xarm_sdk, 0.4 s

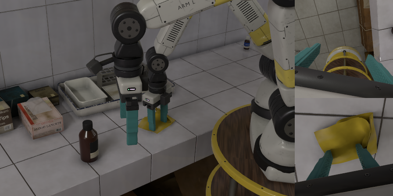R 490 -120 17, -4 -6 -100, -49 -87 7, 59. L 500 343 292, 0 0 -100, 35 -94 0, 110. Camera 313 1186 841, 14 -87 -48, -98 -17 2
right.set_servo_cartesian([490.0, -120.1, 17.2, 175.9, 0.1, -29.4])
right.set_gripper_position(459)
left.set_servo_cartesian([499.7, 343.5, 292.0, 180.0, 0.2, 20.2])
left.set_gripper_position(850)

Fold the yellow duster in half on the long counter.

right.set_servo_cartesian([486.9, -127.1, 16.0, 175.7, 0.1, -29.5])
right.set_gripper_position(651)
left.set_servo_cartesian([499.6, 343.6, 292.0, 180.0, 0.2, 20.2])
